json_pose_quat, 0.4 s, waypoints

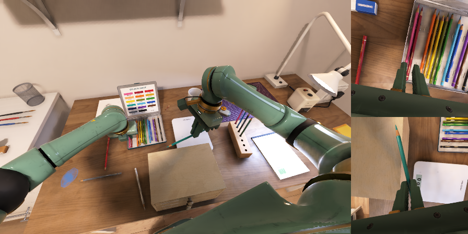R 372 -202 198, -3 24 -97, 100 9 -1, 6. L 554 39 50, 26 -5 -96, -17 -99 0, 12. Base. Head -22 50. Camera 135 -30 626, 59 -24 -77, -38 -93 0
{"right": {"position": [0.372, -0.202, 0.198], "rotation": [0.094, -0.668, -0.734, -0.078], "gripper": 0.006}, "left": {"position": [0.554, 0.039, 0.050], "rotation": [0.012, 0.987, -0.084, 0.135], "gripper": 0.012}, "base": [0.000, 0.000, 0.000], "head": [-0.388, 0.873]}

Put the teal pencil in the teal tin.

{"right": {"position": [0.439, -0.143, 0.158], "rotation": [0.060, -0.858, -0.500, -0.104], "gripper": 0.000}, "left": {"position": [0.550, 0.084, 0.080], "rotation": [0.035, 0.954, -0.128, 0.267]}}
